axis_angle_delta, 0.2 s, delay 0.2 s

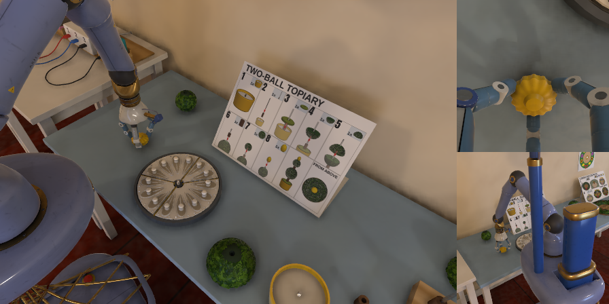R 434 218 33, 0 -1 -100, -100 -1 0, 48, tips 0 -31 146, 28 16 146, -27 16 146. Base. Camera 209 -509 743, 44 52 -74, 79 -62 4

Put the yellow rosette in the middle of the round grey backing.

position: 0.0 0.1 1.8; rotation: -0.14 0.82 0.55 0.1; gripper: 3.3; thumb: 0.0 1.7 -0.6; index: -2.0 -1.2 -0.9; middle: 2.1 -1.3 -0.9
base: 0.0 0.0 0.0
